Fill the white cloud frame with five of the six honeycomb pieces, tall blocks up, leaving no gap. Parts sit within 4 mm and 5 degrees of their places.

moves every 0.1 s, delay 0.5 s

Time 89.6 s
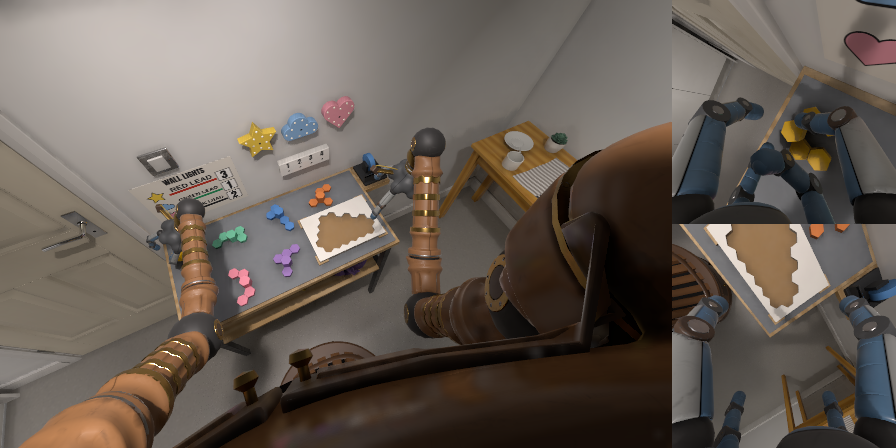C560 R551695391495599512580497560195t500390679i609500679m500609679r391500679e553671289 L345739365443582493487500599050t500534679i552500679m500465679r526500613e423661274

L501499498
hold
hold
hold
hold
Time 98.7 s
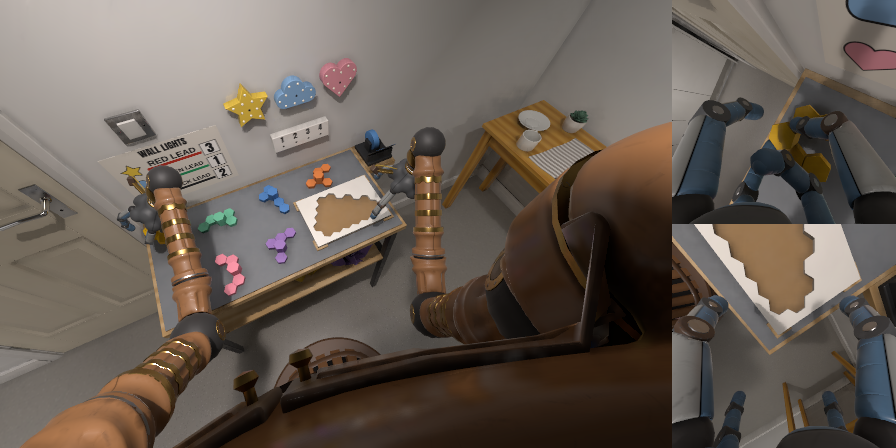C560 R551695391495599512580497560195t500390679i609500679m500609679r391500679e557671289 L345702365443582493487500599032t500525679i552500679m500474680r526500613e424661274

L523489503500514499500
L527492505500517500500
L529496505500518500500
L530499505500518500500
L530500505500519500500
L530500504500519499500
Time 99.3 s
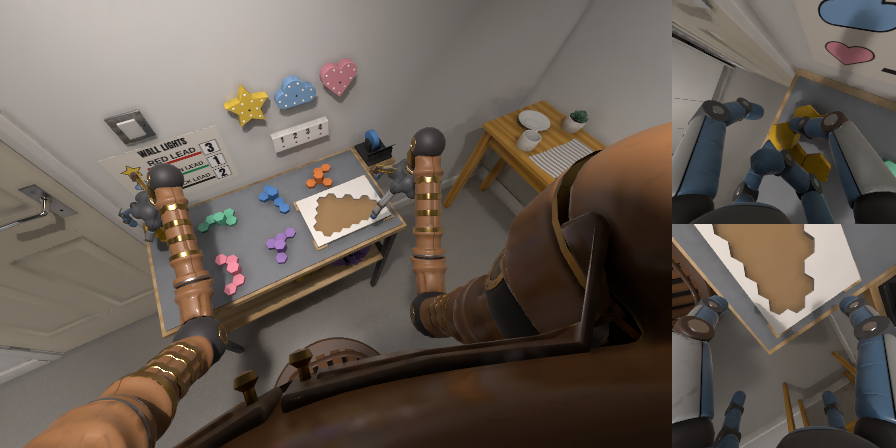C560 R551695391495599512580497560195t500390679i609500679m500609679r391500679e557671289 L350697366444583498497500600032t500525679i552500679m500474680r526500613e425662272

L530500505500519499500
L529500505500519499500
L529500505500519500500
L529499504500518500500
L529499505500518499500
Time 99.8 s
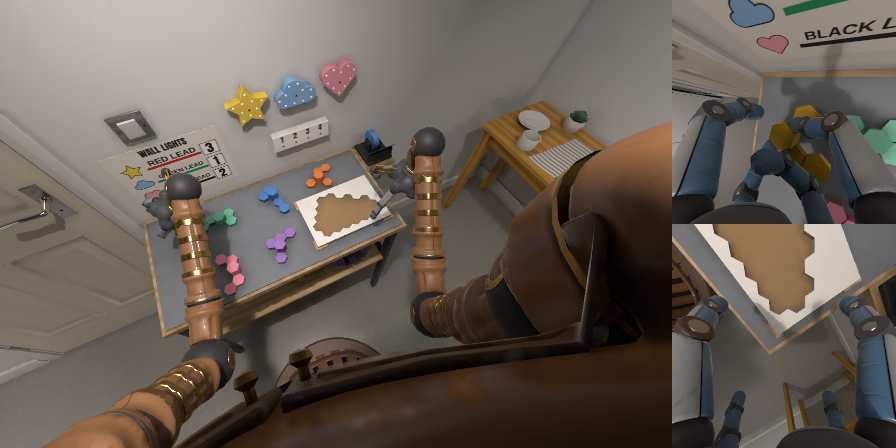C560 R551695391495599512580497560195t500390679i609500679m500609679r391500679e556671289 L366696370446582518532500595032t500525679i552500679m500474680r526500613e429667261

L528500505500519499500
L527499506500519499500
L527499507500519499500
L528499508500519500500
L528500506500519500500
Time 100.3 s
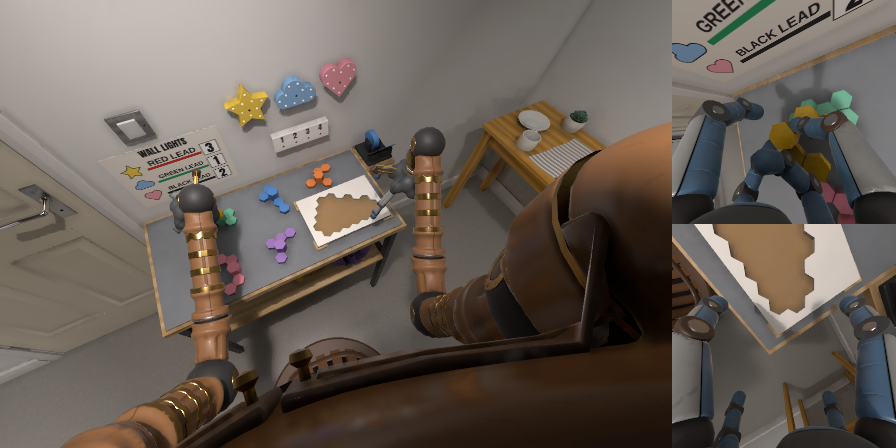C560 R551695391495599512580497560195t500390679i609500679m500609679r391500679e556671290 L383696374456583535563501578032t500525679i552500679m500474680r526500613e432670252

L528499504500519499500
L527499505500519499500
L527499506500519499500
L528500506500518499500
L529499507500518500500
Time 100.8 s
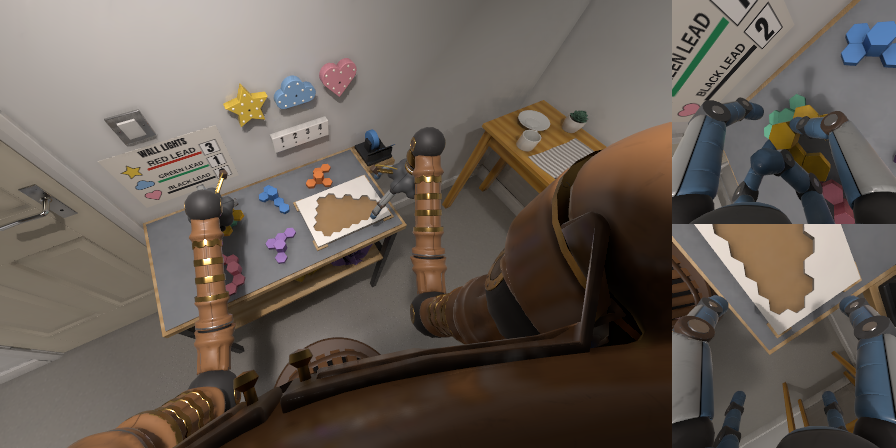C560 R551695392495599512580497560195t500390679i609500679m500609679r391500679e556671290 L400696379471583547587501550032t500525679i552500679m500474680r526500613e434671247

L529499507500519500500
L528499507500519499500
L528499507500519499500
L528498507500519500500
L528498507499519500500
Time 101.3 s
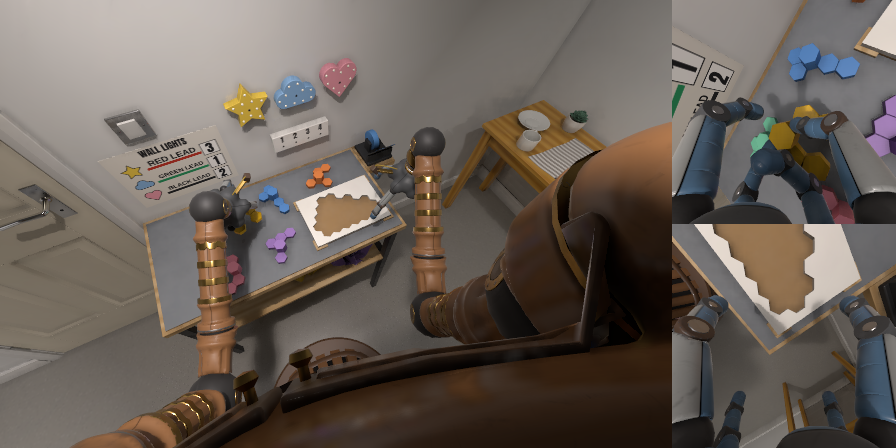C559 R551695392495599512580497560195t500390679i609500679m500609679r391500679e556671290 L416696382490584554599501517032t500525678i552500679m500474680r526500613e434671246

L528499507499519499500
L527499508500519499500
L527500507500519500500
L528499507500519500500
L528499508500519499500
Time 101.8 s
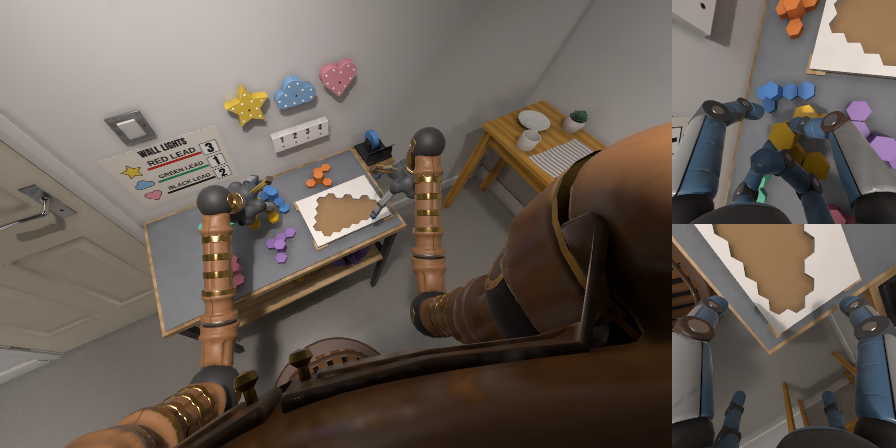C560 R551695392495599512580497560195t500390679i609500679m500609679r391500679e556671290 L433696387509584554598502481032t500525678i552500679m500474680r526500613e434670249

L528499508500519499500
L529499508500518500500
L529499508500518500500
L529499508500519500500
L528498508500519500500
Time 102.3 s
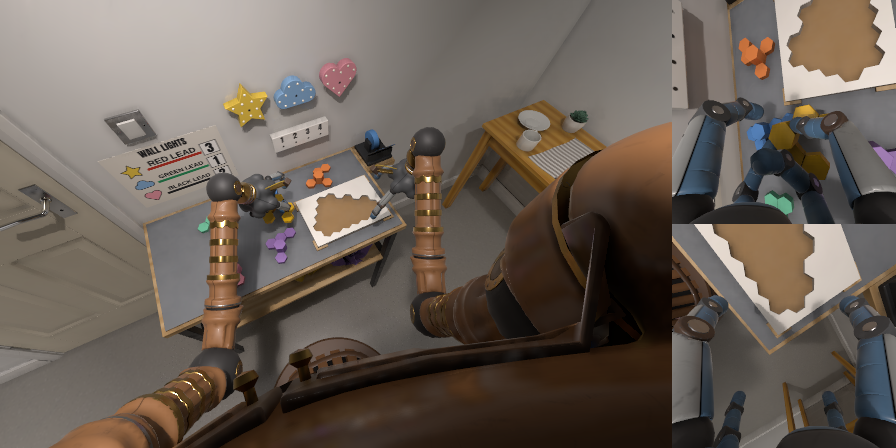C560 R551695391495599512580497560195t500390679i609500679m500609679r391500679e556671290 L449696391527584546585502447032t500525678i552500679m500474680r526500613e433668258

L528498508500519500500
L529498508500519500500
L530499508500519500500
L530500508500518500500
L530501508500518500500
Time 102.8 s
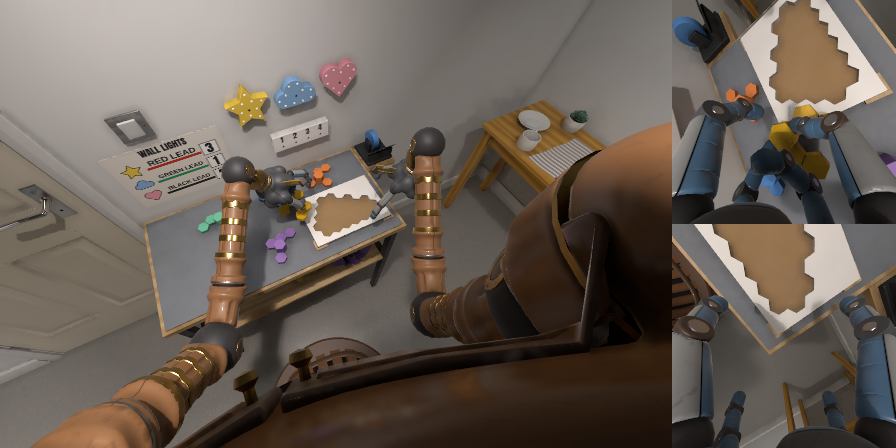C560 R551695391495599512580497560195t500390679i609500679m500609679r391500679e556671289 L466697396541585534561502420032t500525678i552500679m500474680r526500613e433664270

L529502508500519500500
L529505508500519500500
L529512507500518500500
L527518507501516500500
L519522504501511500500
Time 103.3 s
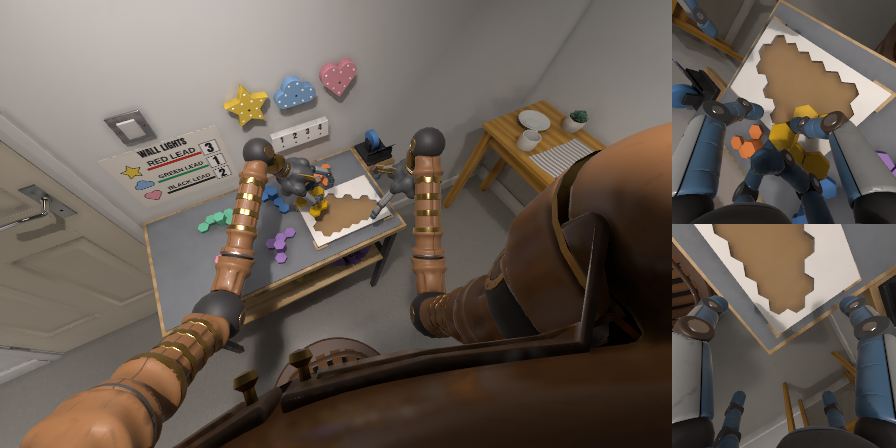C560 R551695391495599512580497560195t500390679i609500679m500609679r391500679e556671289 L483697400550585517528502404032t500525678i552500679m500474680r526500613e434656285

L508522502501506500500
L501515500
L499506499
hold
hold
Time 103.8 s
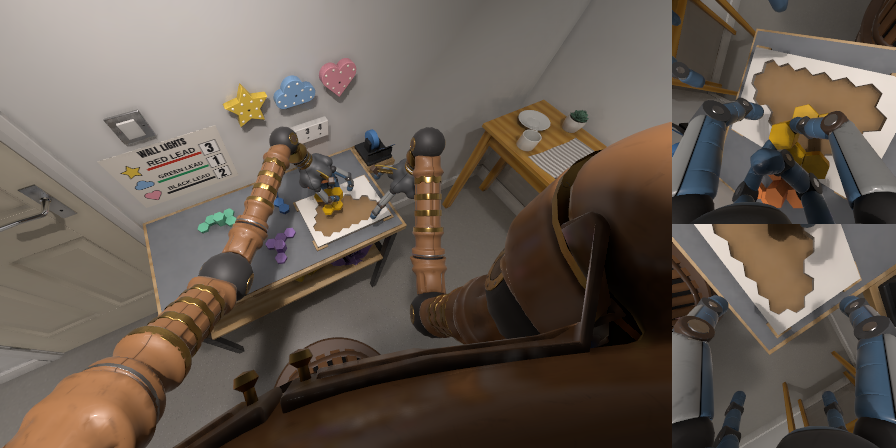C560 R551695391495599512580497560195t500390679i609500679m500609679r391500679e556671289 L499704404552585499495502400032t500525678i552500679m500474680r526500613e439642301

hold
hold
hold
L499498499
hold
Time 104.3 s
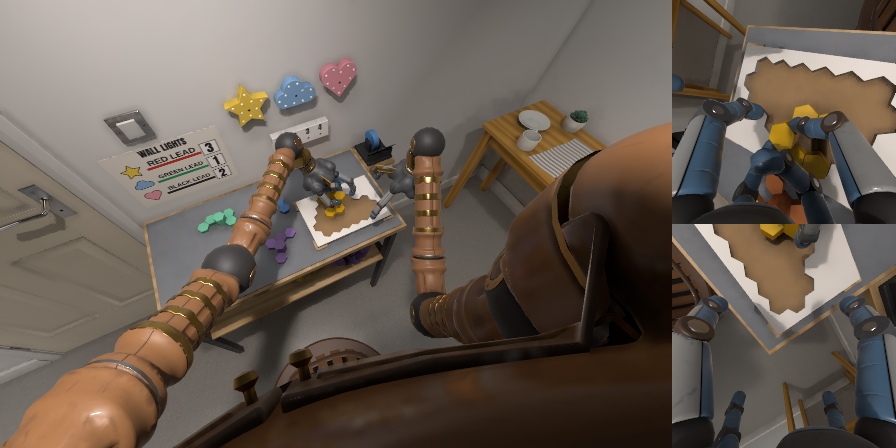C560 R551695391495599512580497560195t500390679i609500679m500609679r391500679e556671289 L500710405552585498492502400032t500525678i552500679m500474680r526500613e442639305

hold
hold
L499498498500500503500
L498497499500500506500
L498497499500500505500
L499499499
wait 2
L500499498
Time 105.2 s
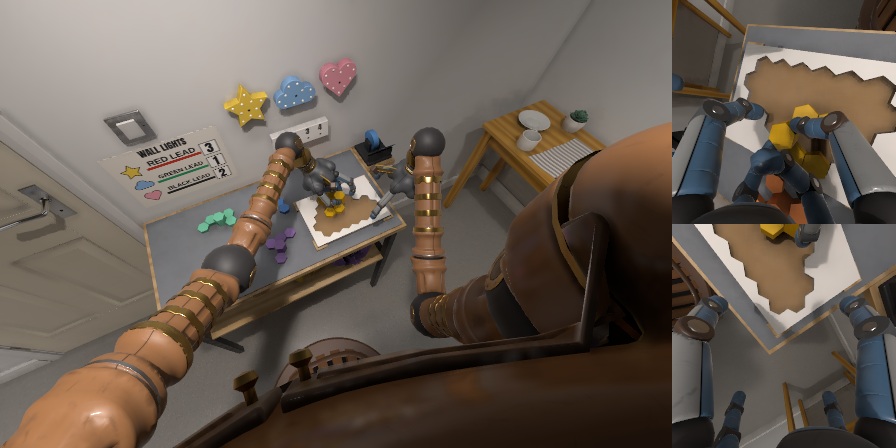C560 R551695391495599512580497560195t500390679i609500679m500609679r391500679e556671289 L500710405551586498492502400032t500525678i552500679m500474680r526500613e442639305

hold
hold
hold
L499500498501500501500
L500502497
L500503497
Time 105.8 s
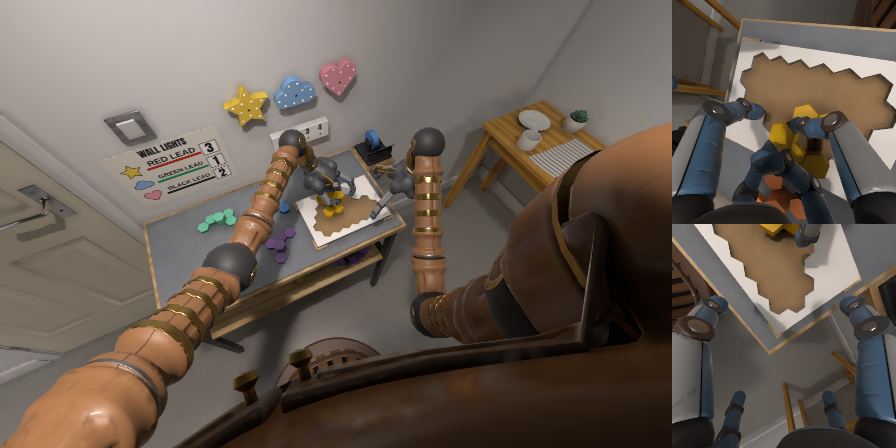C560 R551695391495599512580497560195t500390679i609500679m500609679r391500679e556671289 L499710405547588497492502400032t500525678i552500679m500474680r526500613e442638305

L500503498
L500503499
L499503499
L499503499
L498502499
L498501499
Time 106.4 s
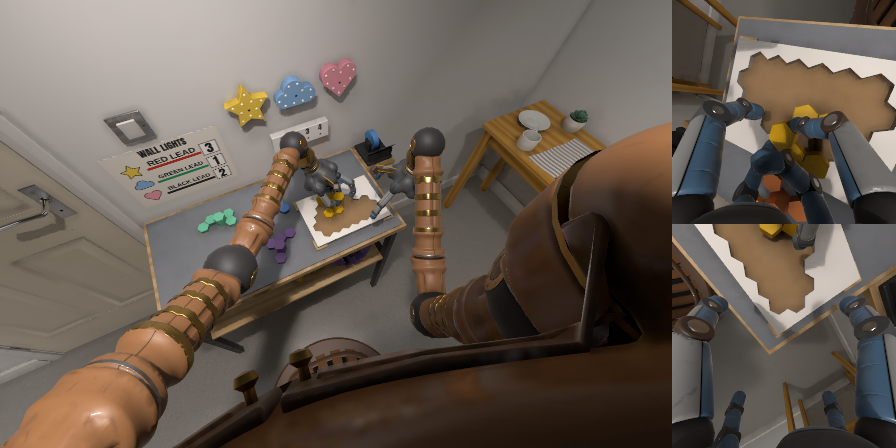C560 R551695391495599512580497560195t500390679i609500679m500609679r391500679e556671289 L499712405546589498492502400032t500525678i552500679m500474680r526500613e442639305

hold
hold
L498500498500500497500
L497500498500501494500
L497501498500501494500
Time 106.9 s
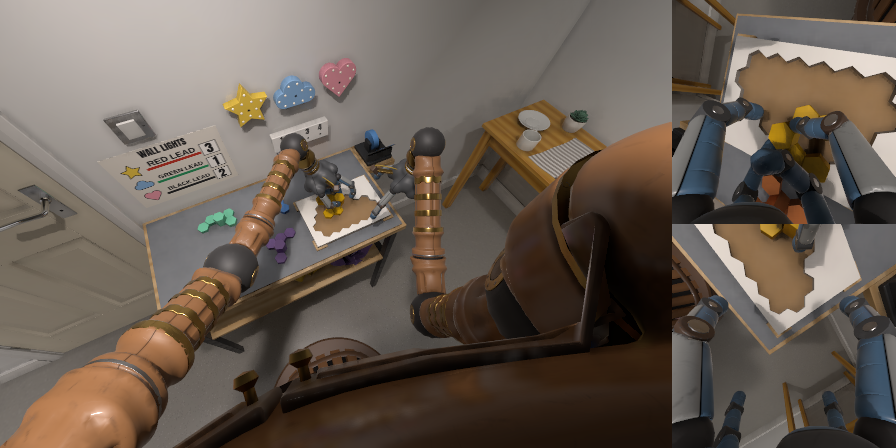C560 R551695391495599512580497560195t500390679i609500679m500609679r391500679e556671289 L499713405546589498492502400032t500525678i552500679m501474680r526500613e443639305

L498500498500500496500
L498500498
L499500498500500499500
hold
hold
Lt500510500m500493500
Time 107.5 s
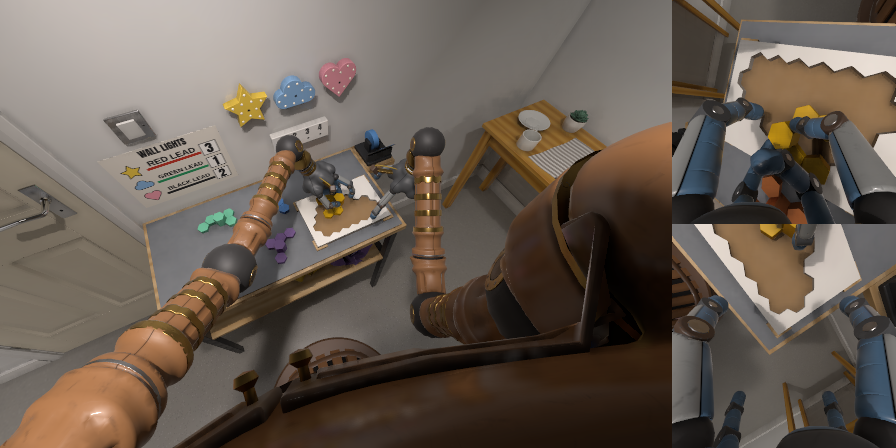C560 R551695391495599512580497560195t500390679i609500679m500609679r391500679e556671289 L499714405552585497491502400032t500525678i552500679m501473680r526500613e442639305

Lt500508498m500494500
Lt500509498m500494500
Lt500506500m500495500
Lt500502502m499497500
hold
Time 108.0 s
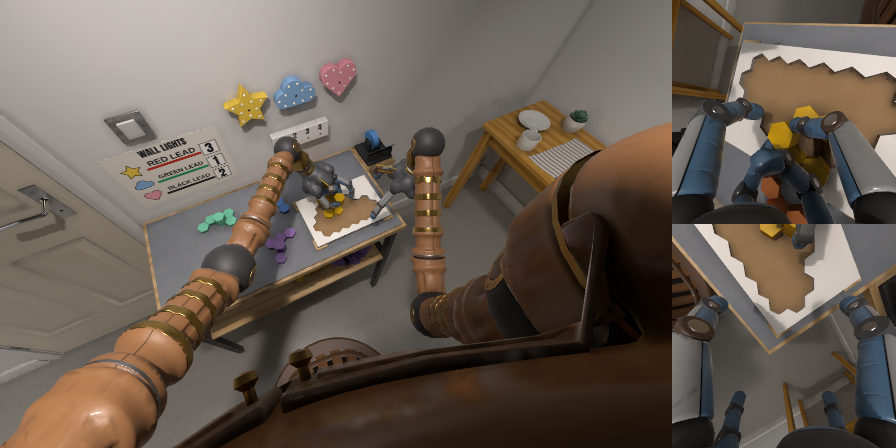C560 R551695391495599512580497560195t500390679i609500679m500609679r391500679e556671289 L499714405554584497491502400032t500525678i552500679m501473680r526500613e441639305

Lm499499500
hold
hold
Rt500503500i494500501m500494501r506500501
Rt500523507i485500504m500485504r515500504
Rt500523507i485500504m500485504r515500504
